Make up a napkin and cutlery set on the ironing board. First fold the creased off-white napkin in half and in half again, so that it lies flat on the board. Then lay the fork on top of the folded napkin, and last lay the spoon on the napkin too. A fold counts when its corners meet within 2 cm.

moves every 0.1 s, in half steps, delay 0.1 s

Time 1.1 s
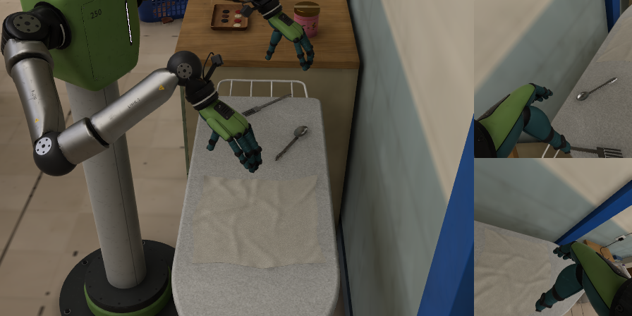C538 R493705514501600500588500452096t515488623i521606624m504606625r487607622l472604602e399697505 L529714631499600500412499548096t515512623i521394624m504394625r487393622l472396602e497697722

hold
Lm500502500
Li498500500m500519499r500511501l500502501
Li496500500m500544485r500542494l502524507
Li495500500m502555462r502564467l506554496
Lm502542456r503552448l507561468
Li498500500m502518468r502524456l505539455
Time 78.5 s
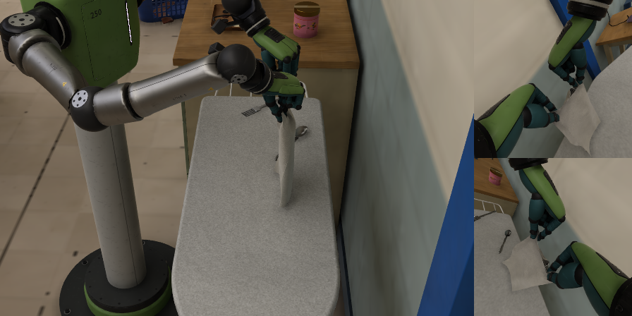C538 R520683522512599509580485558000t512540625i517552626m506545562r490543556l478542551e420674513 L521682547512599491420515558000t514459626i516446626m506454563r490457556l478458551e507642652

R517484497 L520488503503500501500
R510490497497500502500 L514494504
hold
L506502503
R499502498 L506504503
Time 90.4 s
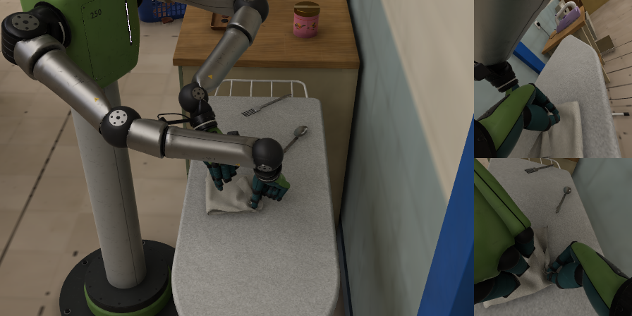C538 R506755529466594492557527578000t512540625i517551626m506545562r490543556l478542551e430696528 L482746533515598488456518588000t515460625i516448626m506457575r490460566l479461560e504675634

L498528469i501506498l500500497
L501516481m500500497r500500497
L500506491m500500497r500500497l500500498
Lt500496499i500501500m500500498r500499499
Lm500500501l500499500
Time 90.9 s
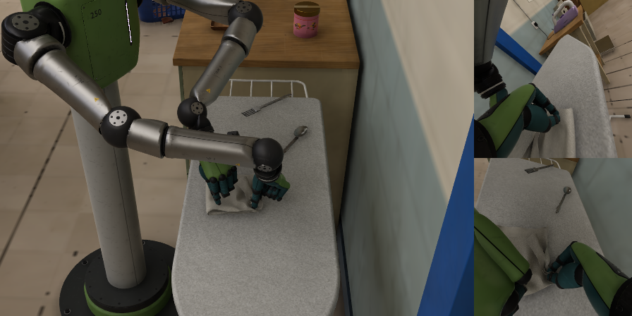C538 R506755529466594492557527578000t512540625i517551626m506545562r490543556l478542551e430696528 L482751527515598487456518588000t515461625i517451625m506456570r490460562l479461556e500680628

Lr500500502l500500501
Lt501494498i501503499m500500501r500500501
Lm500500499r500500499l500500499
Lm500500498
Lt500496499i500502499
hold
Lt500497499i500501500m500500501r500500501l501500501
Lt500497499i500499500
Lm500500502r500500502l500500502
Lt500495498i500501499m500500501r500500501l500500501
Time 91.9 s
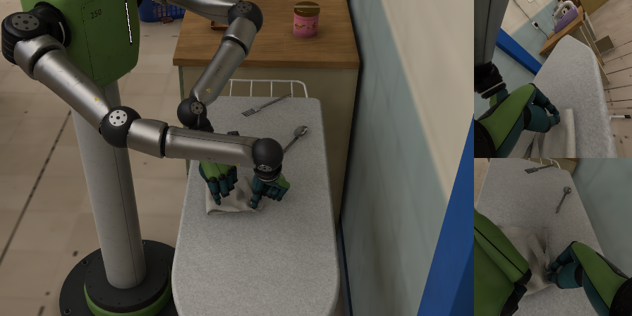C538 R506755529466594492557527578000t512540625i517551626m506545562r490543556l478542551e430696528 L482751527515598487456518588000t515462625i517450625m506457571r490459563l479460557e500680628

Lt500496499i500499500
Li500499500
Li501500500
Li500499500
Lt500497499
Lm500500501
hold
L502502499
L502512499
L500520500
L500522500t501494498i501503499m500500499
L500520500t502487496i502510496m500500498r500500499l500500499
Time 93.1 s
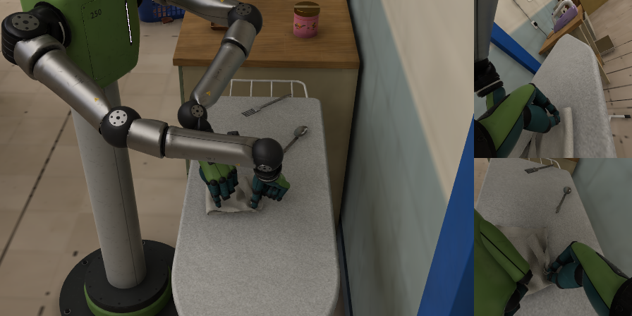C538 R506755529466594492557527578000t512540625i517551626m506545562r490543556l478542551e430696528 L482754527515598487456518588000t514462625i518451625m506457572r490459563l479460557e500681628

L500514500t502481493i503516493m500500497r500500497l500500498
L500508500t502480493i502516493m500500497
L500506500i502515493m500500497r500500497l501499498
L500506500m500500497r500500497l501499498
L496504500m500500497l501499498
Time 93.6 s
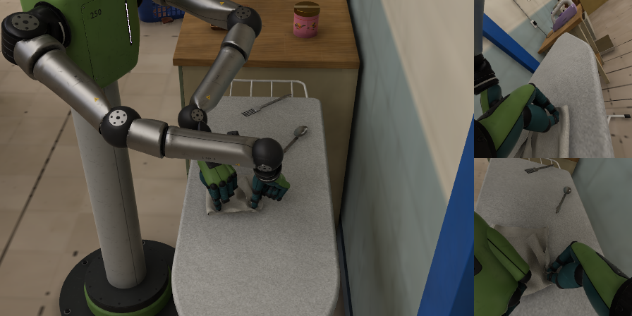C538 R506755529466594492557527578000t512540625i517551626m506545562r490543556l478542551e430696528 L482756527515598487456518588000t513460624i517452625m506456568r490459560l479460555e500683628

L493504499t504481493i503517492m500500497r500499497l500500498
L490504499m500500497l500500498
L487502498m500499498r499499498
L486502499m500499498r499499499l500499498
L487502498m500499499
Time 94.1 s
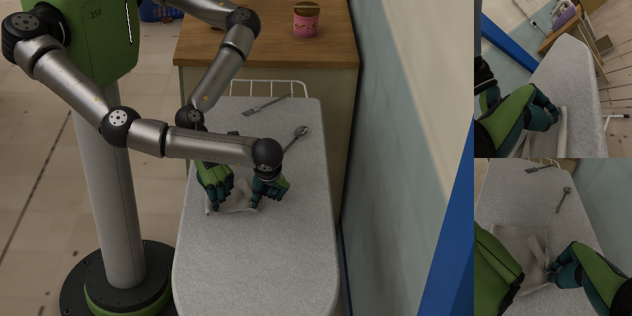C538 R506755529466594492557527578000t512540625i517551626m506545562r490543556l478542551e430696528 L480756527515598487456518588000t512458624i518451625m506456564r490458557l479459552e499684628

L490502499r500498499
L493502499
hold
hold
hold
L500490500
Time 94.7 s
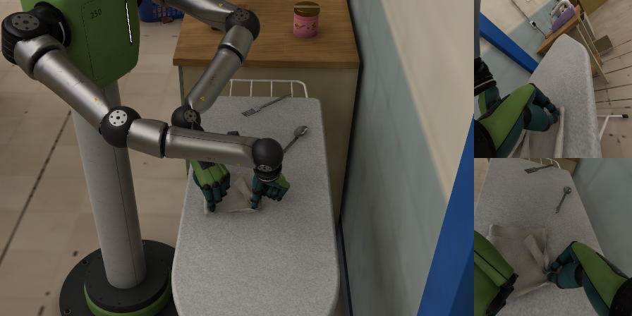C538 R506755529466594492557527578000t512540625i517551626m506545562r490543556l478542551e430696528 L478756527515598487456518588000t512458624i518451625m506455563r490457556l478458551e498684627

L499478503
L504464507498498501500
L506458515498496505500
L511466531498488513500e521480529
L512480549499480519500e526490542
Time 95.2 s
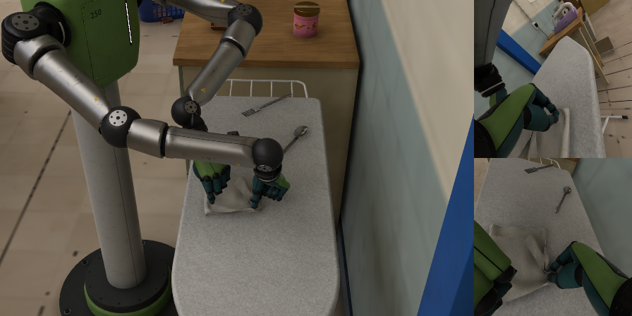C538 R506755529466594492557527578000t512540625i517551626m506545562r490543556l478542551e430696528 L478750529513598486455518587000t512458624i518451625m506455563r490457556l478458551e501681629

L515490558499476523500i502516493e529500550
L515496558500474525500
L514502545504472523500t504486495i502513494m500499499r500500499l500499499
L513508532507470524500t503496499i501504499m500499498r499499498
L512512521508468523500t502497499i499502499m500500501r500500501l500500501
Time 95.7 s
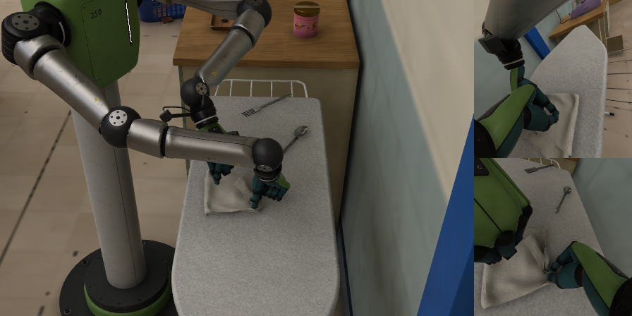C538 R506755529466594492557527578000t512540625i517551626m506545562r490543556l478542551e430696528 L481747542496599488434507575000t513458624i519450625m506455563r490457556l478458550e507681641

L513514518509468520500t501498499m500501503r500501503l501502503
L512514516509470520500m500501505r500502504l501502504e500506500
L512514516508472518500t502499499i500498500m500501506r500502505l501502504
L516520512507478512500t501498499m500501506r500502505l501501504
L517526509505486509500t501497499i500498501m500501505r500501504l500501504
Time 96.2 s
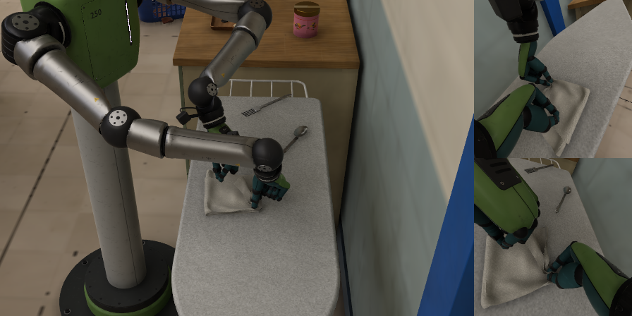C538 R506755529466594492557527578000t512540625i517551626m506545562r490543556l478542551e430696528 L484750548480598491416487553000t513461624i518451625m506456567r490458559l479460554e507684643

L523522508t501495499i500499500l500500502
L529514511i500501499m500500501
L535506512t501495499m500500499r500500499l501500499
L539502512m500500498
L540500514m500500498r500500498l500500498
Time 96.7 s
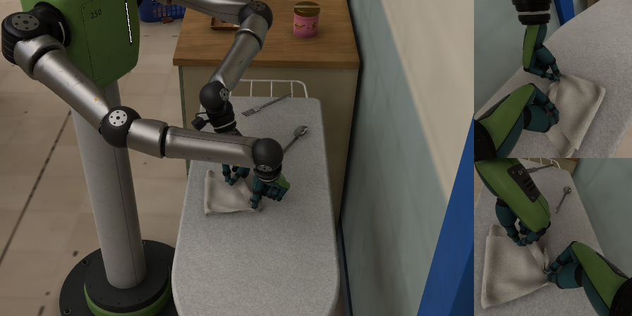C538 R506755529466594492557527578000t512540625i517551626m506545562r490543556l478542551e430696528 L490755551477597492413483547000t513459624i518449625m506457571r490459563l479460557e508687646

L540500514i501506498m500500498l500499499
L539500512t503490497i502512496r500499499e508490518
L538500515t503484494i502518493m500499498r500499498l500499498
L538500515t503483493i502519492m500500497r500499497
L538500515m500500497l500499498
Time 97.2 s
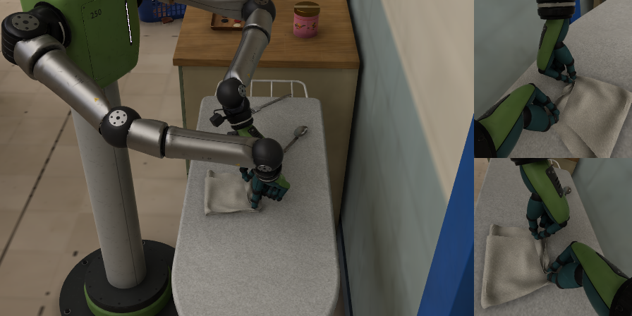C538 R506755529466594492557527578000t512540625i517551626m506545562r490543556l478542551e430696528 L501755554477597492414483547000t513458624i519450625m506456568r490459561l479460555e511685652

L537494513t505483494m500500497r500499497l500499498
L536482514m500499497l500499498
L534464515i503517492
L528452514r500499499
L520456511e507470517
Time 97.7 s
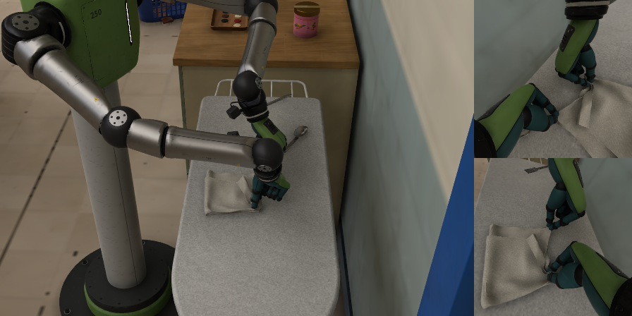C538 R506755529466594492557527578000t512540625i517551626m506545562r490543556l478542551e430696528 L511751558477597492413483547000t510458624i517452625m506455564r490458557l478458552e512683658

L514466508
L509480504l500500499
Lt505493498i500505498
L500500500t505497499i500501500l501500500
Lt504499499i500499500m500501503r500501503l501501503
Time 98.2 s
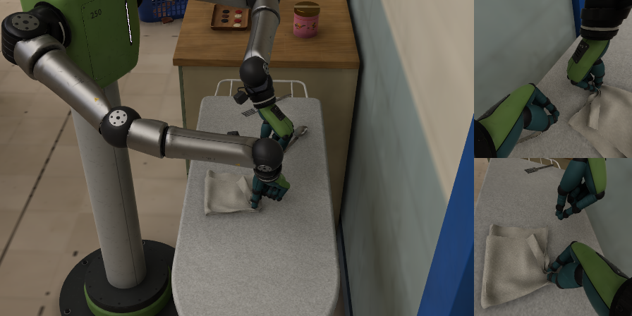C538 R506755529466594492557527578000t512540625i517551626m506545562r490543556l478542551e430696528 L514743560477597492413483547000t511458624i518452625m506455563r490457556l478458551e514678661

R500500500 Lt503497499i501502499m500501504r500502504
R500500500497504499500 Lt502498499i501500500m500501505r500502504l501502504
R498500501496510498500 Li500499500m500500504r500501503l500501503
R498498501493516495500 Lm500500504r500501503l500501503
R500496500488524495500
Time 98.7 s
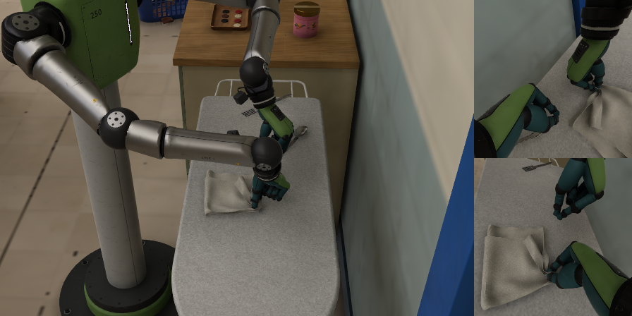C538 R506755529467594491559528575000t512540625i517551626m506545562r490543556l478542551e429697526 L514743560477597492413483547000t512461624i519451625m506457568r490459561l479460555e514678661

R501496502487528498500
R503496501487530501500 Li500499500
R504498500489532504500
R504498500490532506500
R503498501489532504500
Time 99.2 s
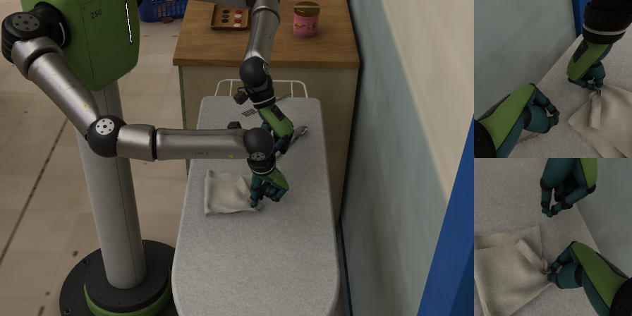C538 R507754529464593490576535554000t512540625i517551626m506545562r490543556l478542551e424698522 L514743560477597492413483547000t512461624i518452625m506456571r490460563l478461557e514678661

R504498500489532504500 Li500498500
R504500500490532506500
R504500500490530506500
R502500499489530504500
R502500499490528503500
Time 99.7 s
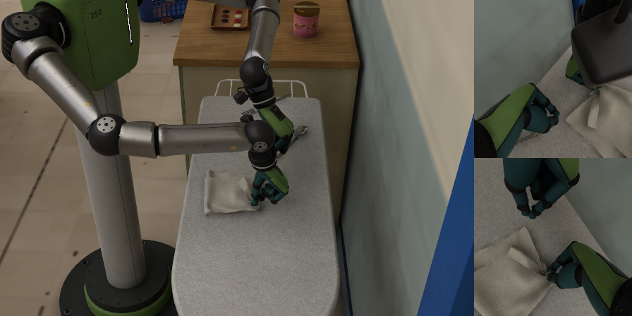C538 R507754529457590493586544526000t512540625i517551625m506545562r490543556l478542551e424697522 L514743560477597492413483547000t512461624i518452625m506456571r490460563l478461557e514678661

R502500499493520504500e505490502
R503500501495514503500 Lt502497499
hold
hold
Li501498500m500500499
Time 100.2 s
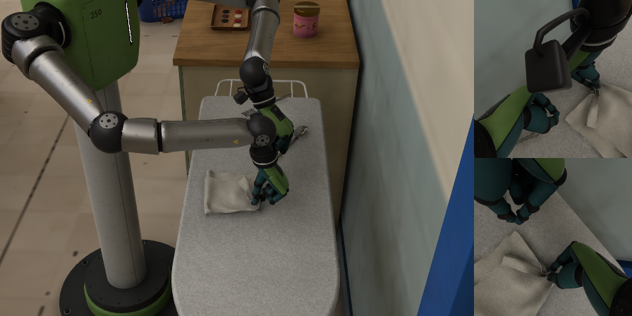C538 R508754529453588495588547508000t511540625i517551625m506545562r490543556l478542551e425695522 L514743560477597492413483547000t512461624i518452625m506456571r490460563l478461557e514678661

Lr500500499l500500499
hold
Lt502496499i500498500m500500499
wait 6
Lt501497498
hold
Li500498500r500499499
Li500498500m500500499l501499499
hold
hold
hold
Rt505520492i503481492
Rt504514495i502488495m500499503r500499502l500499501
Rt504504498i500499499m500499506r500499503l501499503
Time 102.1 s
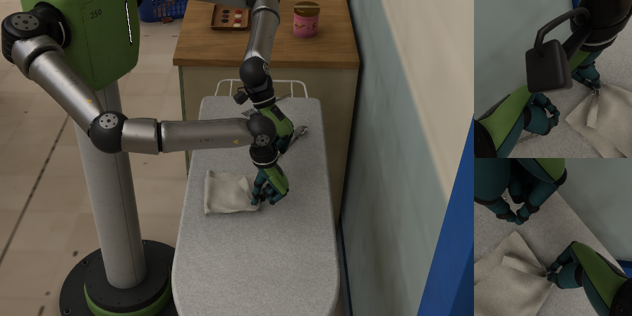C538 R508754529453588495588547508000t512540625i517551625m506545562r490543556l478542551e425695522 L514743560477597492413483547000t512461623i519452625m506456569r491459561l479460555e514678661

Rt503498499i498506500m500499510r500499506l501498507
Rt504497500i499506500m500501507r500499505
Rt504497500i499505500m500500506
Rt501497500i499504500m500500502r500500502l500499502
Rt500497500r500500502l500500502
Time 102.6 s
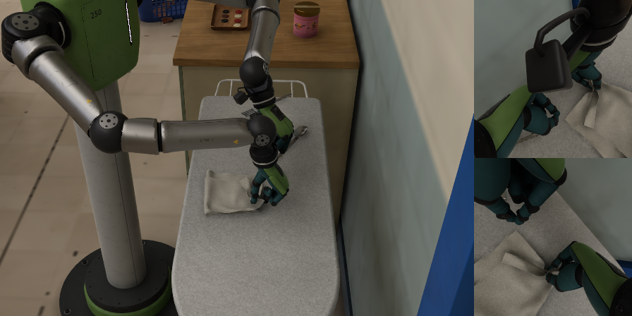C538 R508754529453588495588547508000t515537624i516557625m506545573r490541562l479539557e425695522 L514743560477597492413483547000t512461623i519452625m506456569r491459561l479460555e514678661

Ri500502500m500499501r500500502
Ri500501500r500500502
Rt500497500i500503500
R500498500r500499501
hold
hold
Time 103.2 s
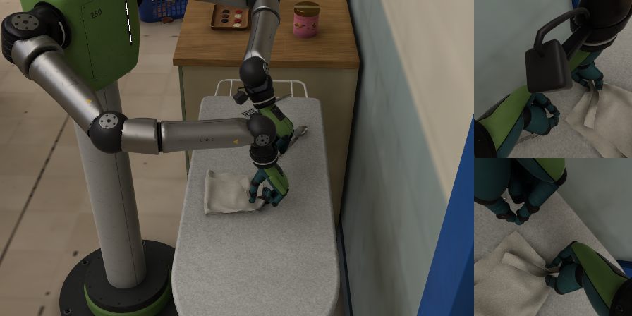C538 R508753529453588495588547508005t515533624i516561625m506543575r490541565l479539559e425695522 L514743560477597492413483547000t512461623i519452625m506456569r491459561l479460555e514678661

Rt500498500i499503500
R505498497 Li500497500
R513496495503498501500t500497500i500503500
R526490492504496500500i500502500
R531484489506492499500
R522474483509488492500t500499500
